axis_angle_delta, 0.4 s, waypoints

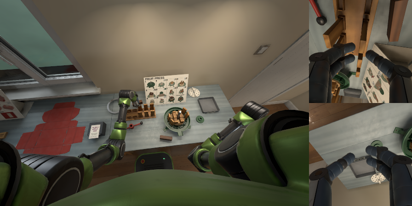R 276 -557 297, 11 0 -99, 20 98 3, 19, tips 0 -19 145, 12 18 146, -12 18 146. L 588 90 147, -7 -26 -96, 100 3 -8, 18, tips 0 18 144, 12 -17 146, -12 -17 146. Base. Head -6 59. Camera 101 -9 950, 51 -5 -86, -10 -99 0

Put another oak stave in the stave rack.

right position: 10.9 12.5 -1.1; rotation: 0.08 0.12 0.99 25.1; gripper: 1.9; thumb: 0.0 0.0 0.0; index: 0.0 0.0 0.0; middle: 0.0 0.0 0.0
left position: -4.3 12.2 5.1; rotation: 0.06 -0.03 1.00 26.7; gripper: 1.9; thumb: 0.0 0.1 0.1; index: 0.0 0.0 0.0; middle: 0.0 -0.1 0.1
base: 0.0 0.0 0.0
